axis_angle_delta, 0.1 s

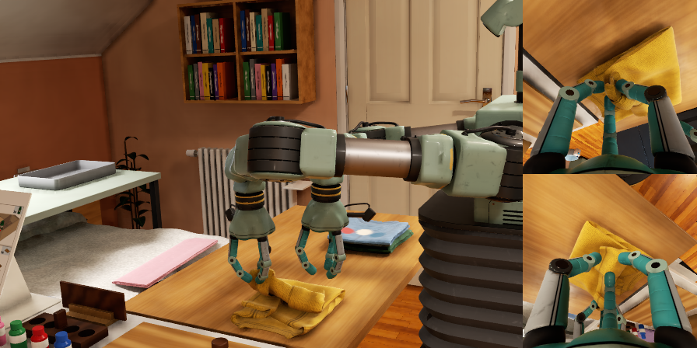R 398 149 91, 6 0 -100, 0 100 0, 29, tips 0 -23 147, 20 11 147, -19 11 146. L 530 206 76, -2 0 -100, 0 -100 0, 16, tips 0 19 147, 13 -7 146, -13 -8 146. Base. Camera -106 1273 558, 48 -85 -21, -87 -49 -5

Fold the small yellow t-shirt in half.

right position: 0.0 0.0 0.0; thumb: 0.0 0.0 0.0; index: 0.0 0.0 0.0; middle: 0.0 0.0 0.0
left position: 0.1 1.7 -2.1; rotation: 0.69 -0.31 0.66 0.1; gripper: 1.7; thumb: 0.0 0.0 -0.1; index: 0.0 0.0 -0.1; middle: 0.0 0.1 0.0
base: 0.0 0.0 0.0
